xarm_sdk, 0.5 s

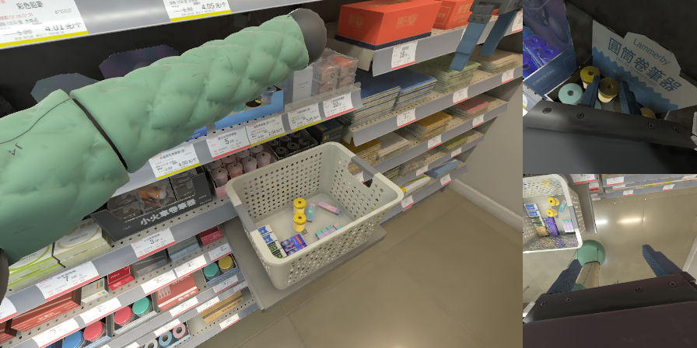R 575 -494 1376, 0 0 -100, 0 -100 0, 110. L 912 -149 1315, 80 29 -52, 34 -94 0, 35. Camera 417 97 1533, 61 -39 -69, -58 -81 -5
right.set_servo_cartesian([574.6, -493.5, 1375.7, -179.9, 0.1, 0.0])
right.set_gripper_position(850)
left.set_servo_cartesian([911.6, -148.6, 1315.1, 179.7, -58.7, 20.2])
left.set_gripper_position(273)

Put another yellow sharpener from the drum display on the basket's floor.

right.set_servo_cartesian([573.2, -492.1, 1376.9, -180.0, 0.1, 0.0])
left.set_servo_cartesian([902.3, -146.1, 1365.1, 179.0, -67.8, 9.4])
left.set_gripper_position(266)
